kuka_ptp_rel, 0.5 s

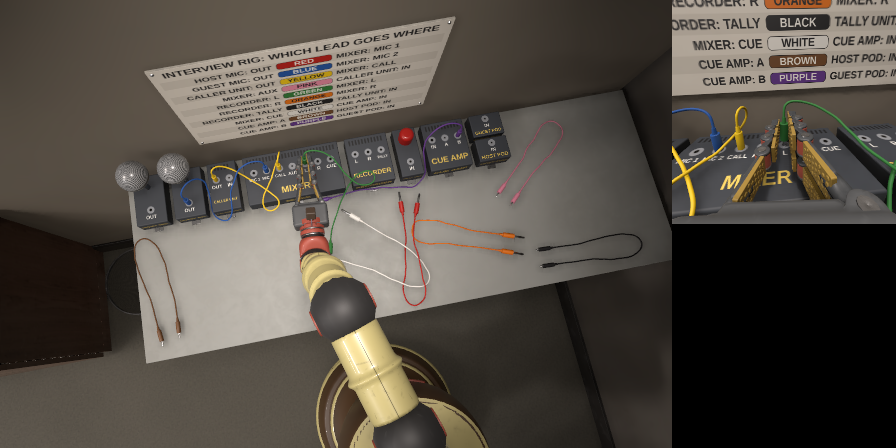R joints -34 44 36 86 -159 74 -5, 740 354 85, 97 22 -5, 22 -97 0, 12. Torso joints 197. Base. Camera 327 219 1294, 21 3 -98, 11 -99 -1

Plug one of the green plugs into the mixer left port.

PTP_REL {A1 -0.05, A2 1.27, A3 0.23, A4 -0.86, A5 -0.02, A6 0.46, A7 0.27}
GRIP(0.0)
